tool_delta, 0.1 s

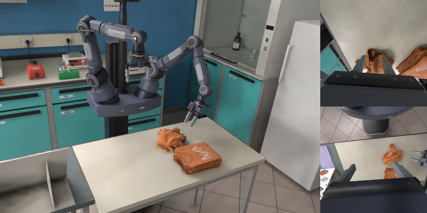R -89 512 1415, 0 100 0, 88 0 47, 110. L 229 807 1487, -38 90 -19, 45 0 -89, 48. Base. Camera 898, 3 43 90, 100 -6 0

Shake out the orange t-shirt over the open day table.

R500500500 L500501505499501500503 B500500500
